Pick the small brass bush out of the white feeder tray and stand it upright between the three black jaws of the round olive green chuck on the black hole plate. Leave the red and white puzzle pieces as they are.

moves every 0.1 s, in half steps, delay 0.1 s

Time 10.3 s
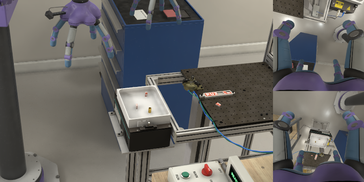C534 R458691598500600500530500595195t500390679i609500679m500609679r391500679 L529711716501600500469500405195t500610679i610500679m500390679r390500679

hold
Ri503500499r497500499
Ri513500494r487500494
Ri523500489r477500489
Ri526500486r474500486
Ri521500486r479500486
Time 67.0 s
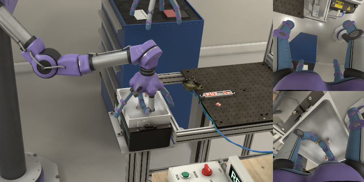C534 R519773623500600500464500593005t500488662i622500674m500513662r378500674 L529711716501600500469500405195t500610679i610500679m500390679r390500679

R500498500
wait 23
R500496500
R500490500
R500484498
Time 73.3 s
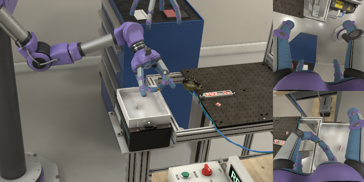C534 R533753631548564440429569516005t500488662i622500674m500513662r378500674 L528711716501600500469500405195t500610679i610500679m500390679r390500679

R503500505494494499500
hold
R500502500500498500500
hold
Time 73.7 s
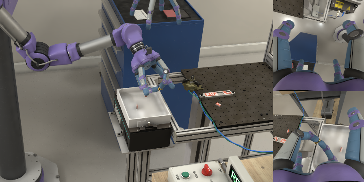C534 R534753632550562440429569512005t500488662i622500674m500513662r378500674 L529711716501600500469500405195t500610679i610500679m500390679r390500679

hold
R502500502498498500500
R506500503494494499500
R507500505492492501500
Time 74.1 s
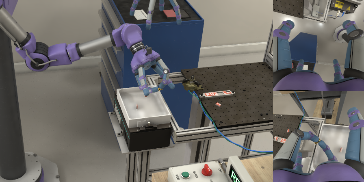C534 R534753632551562440428569510005t500488662i622500674m500513662r378500674 L529711716501600500469500405195t500610679i610500679m500390679r390500679

R507500507490488501500
R511500510488486502500
R513502510484484502500
R517500508484482502500
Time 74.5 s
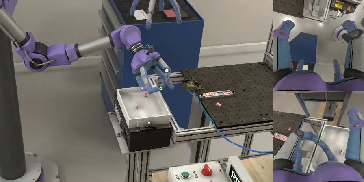C534 R537753634556556440427568496005t500488662i622500674m500513662r378500674 L529711716501600500469500405195t500610679i610500679m500390679r390500679

R515500510484482502500
R515498510484484502500
R516500512484484502500
R519500511484486500500
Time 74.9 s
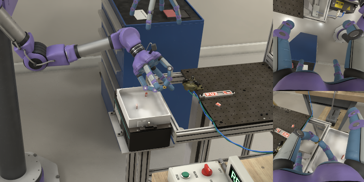C534 R540753636562551440427566481005t500488662i622500674m500513662r378500674 L529711716501600500469500405195t500610679i610500679m500390679r390500679

R519500509484486500500
R519500509484488502500
R521500509484488502500
R521500511484488502500
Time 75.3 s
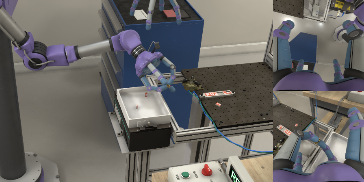C534 R544753638567545440429562466005t500488662i622500674m500513662r378500674 L529711716501600500469500405195t500610679i610500679m500390679r390500679

R521502511484488502500
R521500511486488502500
R521500511486488502500
R521500511484490502500
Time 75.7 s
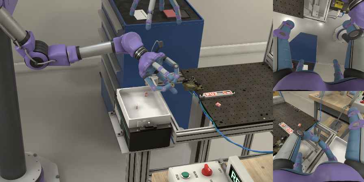C534 R549753640571539442431556454005t500488662i622500674m500513662r378500674 L529711716501600500469500405195t500610679i610500679m500390679r390500679

R518504513484490502500
R518504513483490504500
R516504512483490504500t500503497i499500500m500497498r501500501
R518502515483492504500
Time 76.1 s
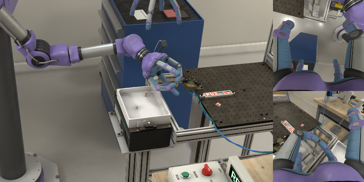C534 R553753642574534442434548442005t500488662i622500674m500513662r378500674 L528711716501600500469500405195t500610679i610500679m500390679r390500679

R516502514483492504500
R516502516483492504500
R516506516483492504500
R516506518483492504500
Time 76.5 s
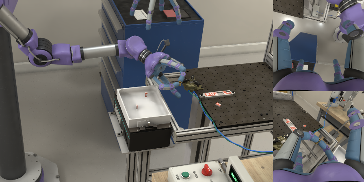C534 R557754646577528442436538433005t500488662i621500674m500513662r379500675 L528711716501600500469500405195t500610679i610500679m500390679r390500679

R516506518483492504500
R516504518481492503500
R516504518481490503500
R514504518483492504500
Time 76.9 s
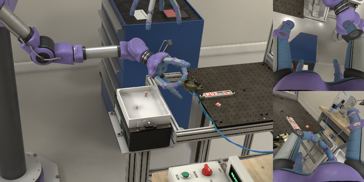C534 R560754650579523443439527425005t500488662i621500674m500513662r379500675 L529711716501600500469500405195t500610679i610500679m500390679r390500679

R512504518483492504500
R513504520484492502500
R513504520486492502500
R512504518488492502500
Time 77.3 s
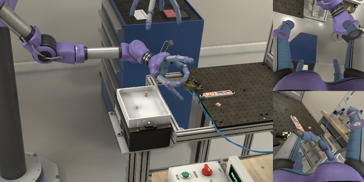C534 R563755654582518445443516420005t500488662i621500674m500513662r379500675 L529711716501600500469500405195t500610679i610500679m500390679r390500679

R508504515490494501500
R506502511492496499500
R505500509494496499500
hold
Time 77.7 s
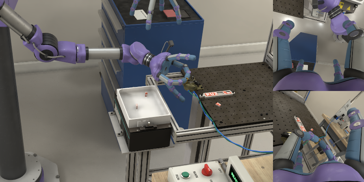C534 R565756657584514448446509416005t500488662i621500674m500513662r379500675 L529711716501600500469500405195t500610679i610500679m500390679r390500679

R500500502
hold
hold
R502500502498500500500
R503500505498498502500
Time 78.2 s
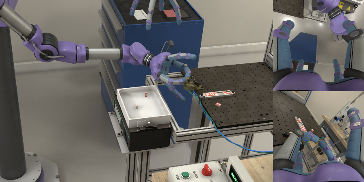C534 R565756657584514448447509416005t500488662i621500674m500513662r379500675 L528711716501600500469500405195t500610679i610500679m500390679r390500679

R505502509496496501500
R505502511494496499500
R506504515492494499500
R508504517492494499500
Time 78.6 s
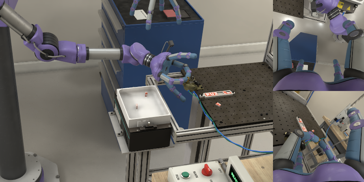C534 R566756659585512449449506414005t500488662i621500674m500513662r379500675 L529711716501600500469500405195t500610679i610500679m500390679r390500679

R510504518492492499500
R512504518492492499500
R510504518492492497500
R510502518494492497500
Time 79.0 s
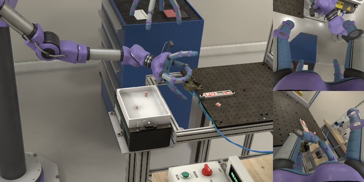C534 R568757663588508453453501412005t500488662i621500674m500513662r379500675 L529711716501600500469500405195t500610679i610500679m500390679r390500679

R510504518496492497500
R510504518496490497500
R507508519497490495500t500502499m500496498r500500499
R508506517497490495500
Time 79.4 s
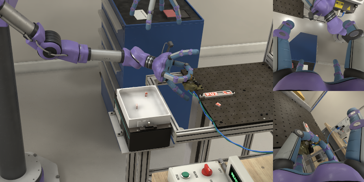C534 R570757667591505459459499409005t500488662i621500674m500513662r379500675 L529711716501600500469500405195t500610679i610500679m500390679r390500679

R508504515499490496500
R508502513500492498500
R507502509500494498500
hold
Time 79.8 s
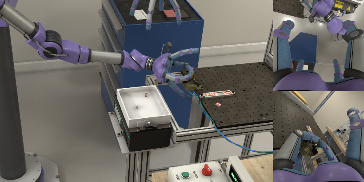C534 R572758670593502464464499407005t500488662i621500674m500513663r379500674 L528711716501600500469500405195t500610679i610500679m500390679r390500679

R502502500500498500500
hold
R500500500
hold
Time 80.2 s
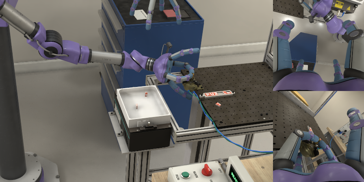C534 R572758671594502465465499406005t500488662i621500674m500513663r379500674 L529711716501600500469500405195t500610679i610500679m500390679r390500679

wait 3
R498502500
R498504500
R498506500
R500506500
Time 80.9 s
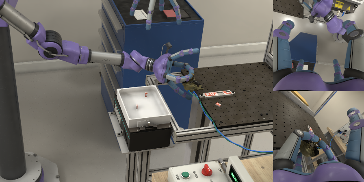C534 R572759671594502465465499406005t500488662i621500674m500513663r379500674 L529711716501600500469500405195t500610679i610500679m500390679r390500679

R500506498
R500506498
R500506500
R500504500
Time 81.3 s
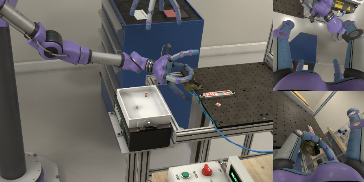C534 R572760671594502465465499406005t500488662i621500674m500513663r379500674 L529711716501600500469500405195t500610679i610500679m500390679r390500679

R500502500
R500502500
hold
hold
R498502500
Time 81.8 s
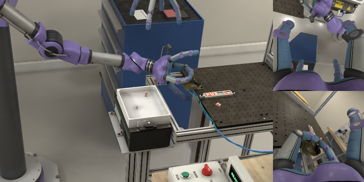C534 R572761671594502465465499406005t500488662i621500674m500513663r379500674 L529711716501600500469500405195t500610679i610500679m500390679r390500679

R498502502
hold
R500502502
hold
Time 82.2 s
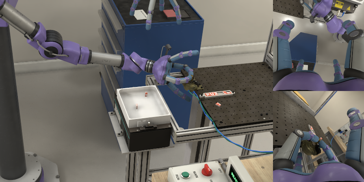C534 R572761671594502465465499406005t500488662i621500674m500513663r379500674 L529711716501600500469500405195t500610679i610500679m500390679r390500679

hold
hold
Rt500501499m500498499
Rt500501500m500499500
Rt500498500m500502500
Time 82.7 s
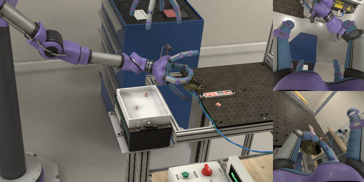C534 R572761671594502465465499406005t500488662i621500674m500513663r379500674 L529711716501600500469500405195t500610679i610500679m500390679r390500679

Rt500495500m500505500
Rt500493500i507500496m500507500r493500496
Ri514500492r484500491
Ri515500490r482500488
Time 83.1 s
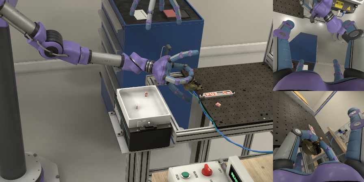C534 R572761671594502465465499406018t500481662i631500669m500519663r368500668 L529711716501600500469500405195t500610679i610500679m500390679r390500679

Ri514500491r485500490
Ri511500492r491500493
Ri508500494r494500495
hold
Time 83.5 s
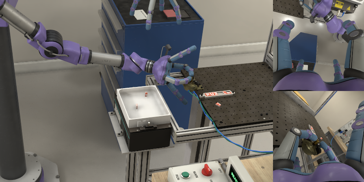C534 R572761671594502465465499406019t500481662i643500661m500520663r356500659 L529711716501600500469500405195t500610679i610500679m500390679r390500679

Ri504500496r498500498
Ri502500498
Ri502500498
Ri503500497
R500498500
R500496500
R500494502
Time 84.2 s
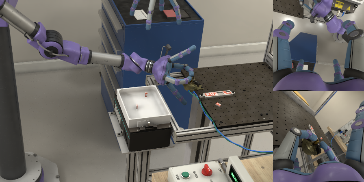C534 R572761671594502465465499406019t500481662i643500660m500520663r354500658 L529711716501600500469500405195t500610679i610500679m500390679r390500679

R500490500i504500496
R500488500
R500490500
R500492498500502500500t500488500m500512500
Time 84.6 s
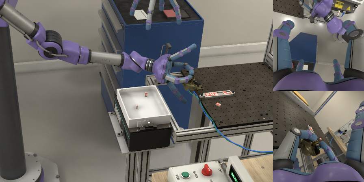C534 R571759671594502465465499406019t500481662i643500660m500520663r354500658 L528711716501600500469500405195t500610679i610500679m500390679r390500679

R497492492500504500500t500483505m500520508
R494492487500508502500t500482508
R490494482501510504500t500490507
R489494476503512505500t500493506
